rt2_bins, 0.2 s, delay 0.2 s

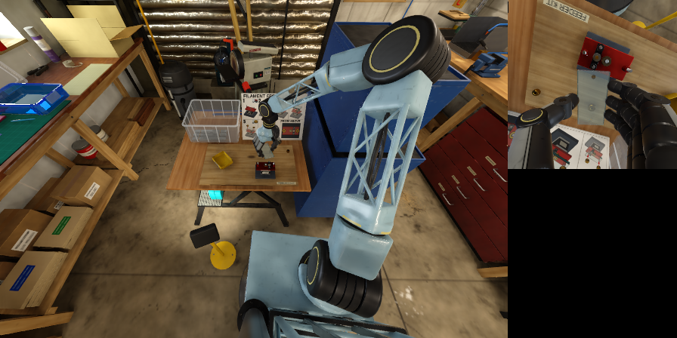R 663 208 139, -1 0 -100, -39 92 1, 47, tips 0 -36 175, 30 34 178, 0 34 178, -30 34 178. Camera 11 211 870, 57 6 -82, 11 -99 0

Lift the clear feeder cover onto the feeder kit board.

0 146 129 120 129 128 60 203 128 128 128 128 128 128 128 128 128 128 128 128
